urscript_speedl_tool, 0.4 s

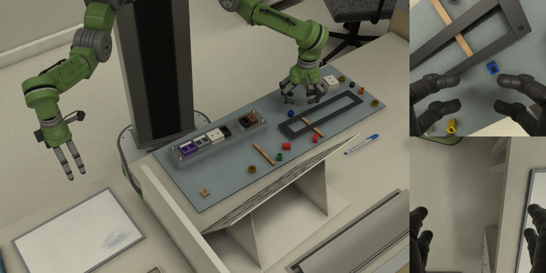R -421 1037 868, 0 100 0, 60 0 -80, 126, tips 18 -74 147, 18 74 147, -18 74 147, -18 -74 147. L 293 1063 1120, -1 100 -1, -100 -1 0, 42, tips 19 29 130, 18 -28 130, -18 -29 130, -18 28 130. Base. Camera 1129, -1 74 67, 100 2 0

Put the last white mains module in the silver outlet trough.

speedl(in_tool([0.001, 0.000, 0.000, 0.00, 0.00, 0.00]), a=5) # right
rq_move(0) # right
set_thumb([0.000, 0.000, 0.000]) # right
set_index([0.000, 0.000, 0.000]) # right
set_middle([0.000, 0.000, 0.000]) # right
set_ring([0.000, 0.000, 0.000]) # right
speedl(in_tool([-0.188, -0.212, 0.007, -0.01, -0.01, -0.62]), a=5) # left
rq_move(171) # left
set_thumb([0.000, 0.000, 0.000]) # left
set_index([0.000, 0.000, 0.000]) # left
set_middle([0.000, 0.000, 0.000]) # left
set_ring([0.000, 0.000, 0.000]) # left
set_base([0.000, 0.000, 0.000])
